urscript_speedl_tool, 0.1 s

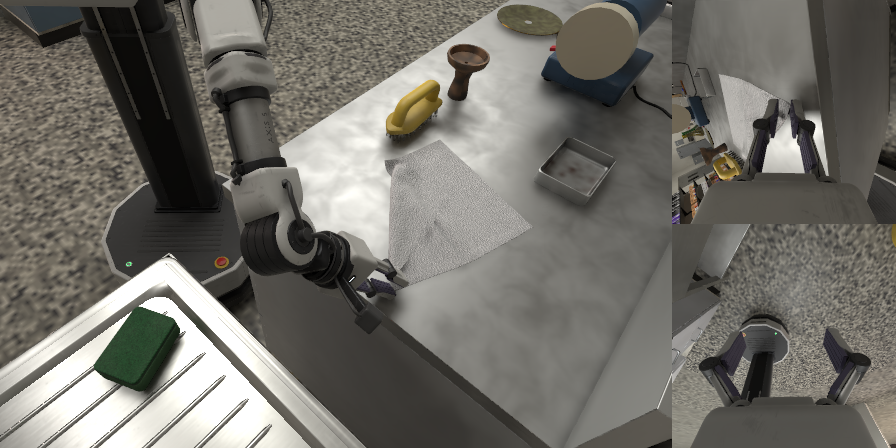R -723 467 282, 0 100 0, -100 0 -4, 96. L 100 543 329, 69 70 19, -62 71 -34, 16. Camera 566, 3 78 63, 100 -3 0

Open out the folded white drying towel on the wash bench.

speedl(in_tool([0.001, -0.003, 0.000, 0.00, 0.00, 0.00]), a=5) # right
rq_move(0) # right
speedl(in_tool([0.009, 0.036, -0.053, 0.00, 0.00, 0.00]), a=5) # left
rq_move(210) # left
